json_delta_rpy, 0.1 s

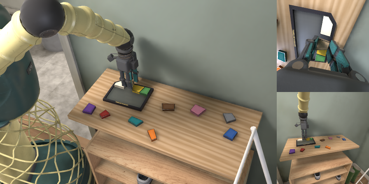R 618 38 59, 0 0 -100, 47 88 0, 37. Base. Camera 840 -1040 1076, -12 70 -71, 99 8 -10

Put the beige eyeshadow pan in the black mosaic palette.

{"arm": {"position": {"x": -2.3, "y": 1.6, "z": -3.1}, "rotation": {"roll": -0.3, "pitch": -0.3, "yaw": 1.2}, "grip": 0.30}}
